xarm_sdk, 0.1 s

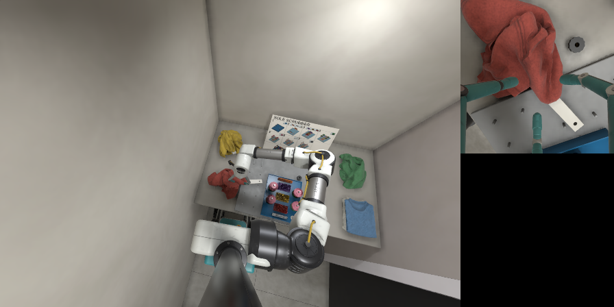R 366 0 871, 0 0 -100, 51 -86 0, 71, tips 0 -40 199, 40 23 199, -35 20 199. Base. Camera 34 4 2030, 40 7 -92, 16 -99 0
arm.set_servo_cartesian([365.6, 0.1, 871.2, -179.8, 0.1, 30.6])
arm.set_gripper_position(347)
arm.move_thumb(0.0, -40.0, 199.4)
arm.move_index(40.1, 23.0, 199.4)
arm.move_middle(-34.8, 20.0, 199.3)
base.move(0.0, 0.0, 0.0)

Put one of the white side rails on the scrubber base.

arm.set_servo_cartesian([366.0, -3.4, 869.2, -179.7, 0.1, 19.6])
arm.set_gripper_position(348)
arm.move_thumb(0.0, -40.4, 199.4)
arm.move_index(40.4, 23.0, 199.6)
arm.move_middle(-35.1, 20.1, 199.4)
base.move(0.0, -0.1, 0.0)
